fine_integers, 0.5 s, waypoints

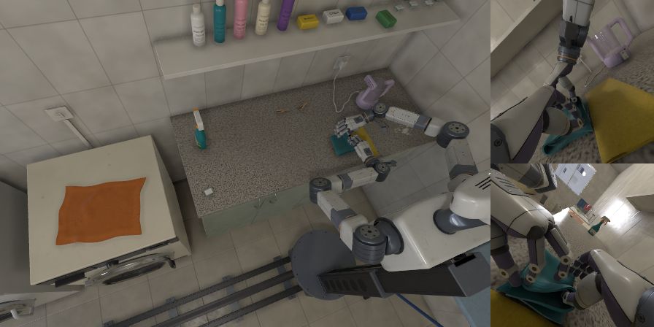R 597 -128 39, 0 30 -95, 2 95 30, 37, tips 15 21 124, 21 73 125, 4 73 126, -13 74 122, -28 75 109. L 516 -161 37, 56 -3 -83, -82 4 -56, 22, tips 25 -35 126, 20 -52 124, 4 -93 126, -12 -94 122, -28 -95 107. Base. Camera 123 729 1196, 37 -23 -90, -34 -94 10
59743,-12801,3942,-385,-31037,-4798,3716,1486,2068,12409,2111,7278,12504,371,7290,12560,-1282,7369,12210,-2771,7507,10939,51600,-16060,3704,-18364,19352,-5996,2206,2502,-3516,12553,2047,-5167,12350,410,-9275,12553,-1242,-9386,12166,-2776,-9479,10713,0,0,0

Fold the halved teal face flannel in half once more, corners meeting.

59813,-14062,3705,-772,-31341,-2471,3699,1461,2052,12394,2108,7299,12507,373,7345,12488,-1279,7375,12206,-2764,7527,10938,51400,-16480,3621,-18363,19352,-5997,707,2512,-3840,12452,2024,-4747,12178,415,-9295,12554,-1238,-9406,12164,-2772,-9529,10721,1,2,0
